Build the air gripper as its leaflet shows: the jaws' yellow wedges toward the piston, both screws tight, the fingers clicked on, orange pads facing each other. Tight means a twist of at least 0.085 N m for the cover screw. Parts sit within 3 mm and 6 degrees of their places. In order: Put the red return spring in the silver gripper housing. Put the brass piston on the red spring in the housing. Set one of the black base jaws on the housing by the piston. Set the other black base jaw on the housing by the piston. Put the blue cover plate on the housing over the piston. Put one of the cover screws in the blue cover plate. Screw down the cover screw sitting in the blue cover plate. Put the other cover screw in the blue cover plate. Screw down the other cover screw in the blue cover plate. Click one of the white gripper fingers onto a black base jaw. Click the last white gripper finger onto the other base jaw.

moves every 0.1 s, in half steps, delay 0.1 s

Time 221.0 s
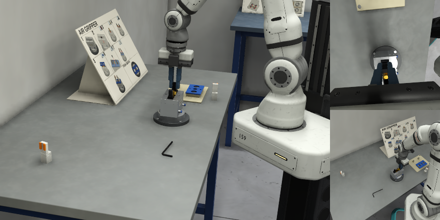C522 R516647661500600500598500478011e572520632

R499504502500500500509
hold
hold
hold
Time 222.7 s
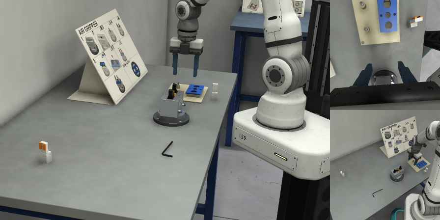C522 R528645693500600499598499478070e573522647

R541530599
R535526587
R524526564
R513524541
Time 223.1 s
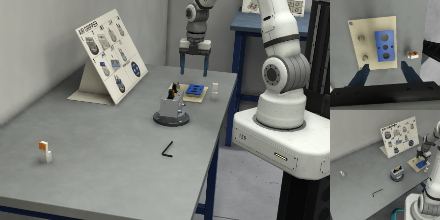C522 R536651713500600499598500478076e572528660

R504514518
R501504504502500501500
hold
hold
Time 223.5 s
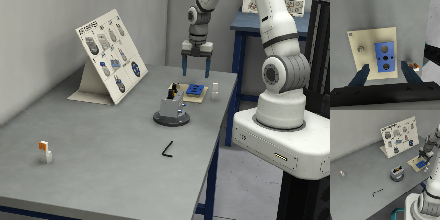C522 R537654717500600500598500478076e572529662

R500514500
R500528500
R502538501
R502540501
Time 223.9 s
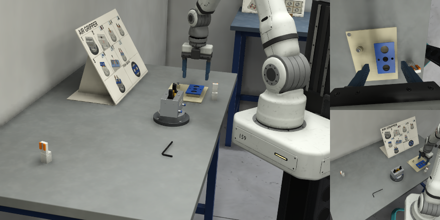C522 R538658717500600500598500478076e570531665

R500538500
R498532499
R500524500
R500516500
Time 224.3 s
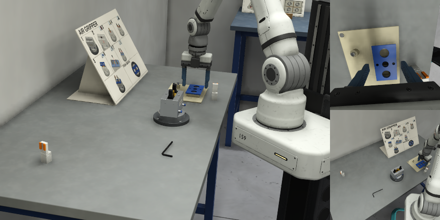C522 R538666717500600500598500478076e567534669

R500508500
hold
hold
R500500500500500500470
hold
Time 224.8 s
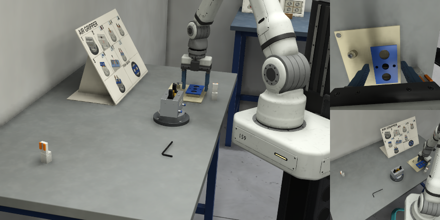C522 R538667717500600500598500478076e567534669

hold
hold
hold
hold
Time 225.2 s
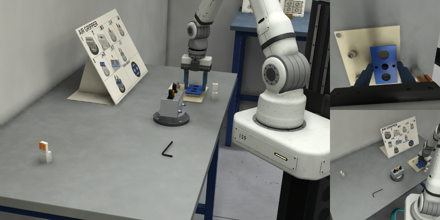C522 R538667717500600500598500478058e567534669

hold
hold
R500488500
R500472500
R500448500
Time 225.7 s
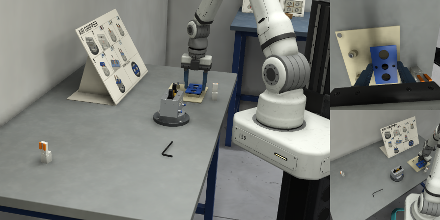C522 R538665717500600500598500478058e568533668

R500428500
R499406496
R496394486
R489398464
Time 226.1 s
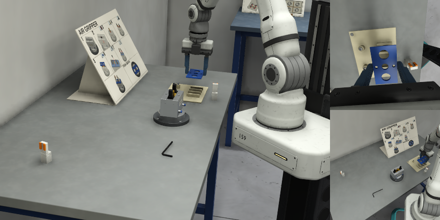C522 R537646716500600500598500478058e574526656

R479414440
R467444414
R460472397
R457490392
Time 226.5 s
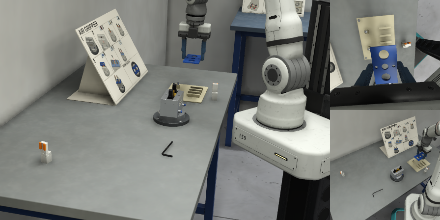C522 R531632699500600501598500478058e580519641

R458496390
R461500389
R461502389
R460504391
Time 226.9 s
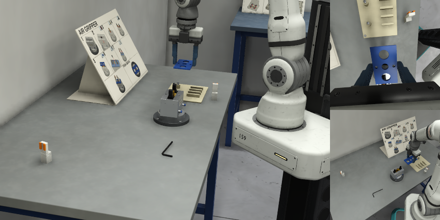C522 R522632675500600501598500478058e582517631

R462508398
R467516412
R473524431
R483532458
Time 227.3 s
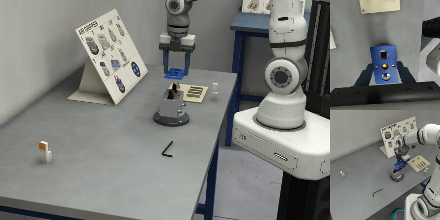C522 R515635656500600501598500478058e581517627

R494536481
R498528495
R501516498
R500508500
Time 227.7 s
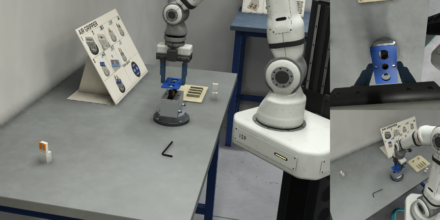C522 R514641653500600500598500478058e577518628

hold
hold
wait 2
R500502500
hold
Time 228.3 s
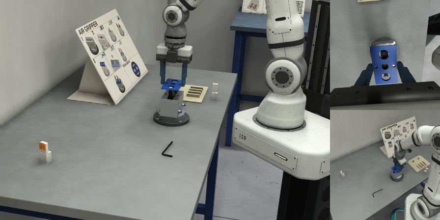C522 R514641653500600500598500478058e576518628

R501504498
R501508498
R500510500
R498510499
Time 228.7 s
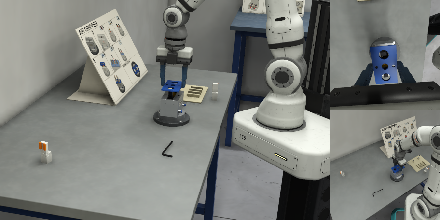C522 R514643653500600500598500478058e575518628

R498510499
R500510500
R500510500
R500508500
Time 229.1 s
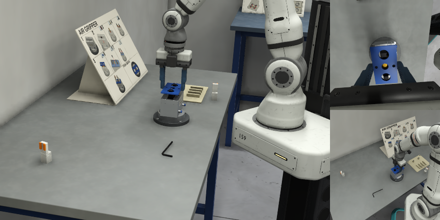C522 R514645653500600500598500478058e573519629

R500508500
R500510500
R500510500
R500510500
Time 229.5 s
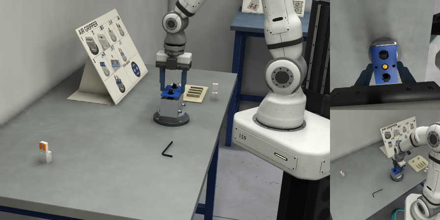C522 R514647653500600500598500478058e572520630

R502510501
R502510501
R500508500500500500515
R500504500500500500508
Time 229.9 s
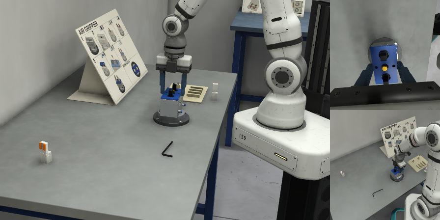C522 R514649653500600500598500478058e570520631

hold
R500500500
hold
hold
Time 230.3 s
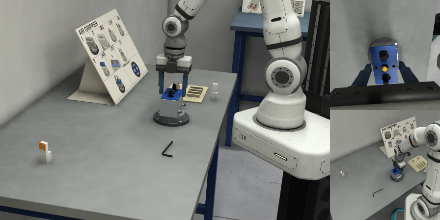C522 R514650653500600500598500478066e570520631

hold
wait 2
R500488500
R500476500
R500466500
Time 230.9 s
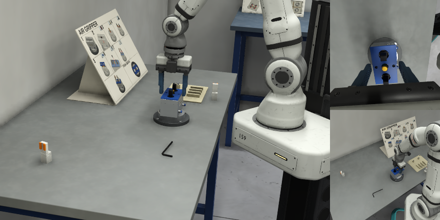C522 R514648653500600500598500478066e572519630

R501462504500500500460
R502460524500502500460
R502464547500504500460
R504486578500510500465
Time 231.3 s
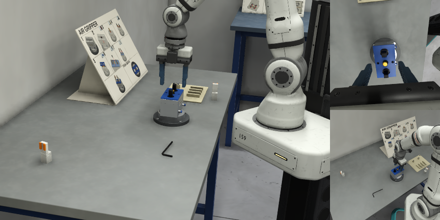C522 R515640657500600500597500477054e577518629

R505508601500516500500
R508522611500520500500
R510528611501524498500
R514530611503526499500
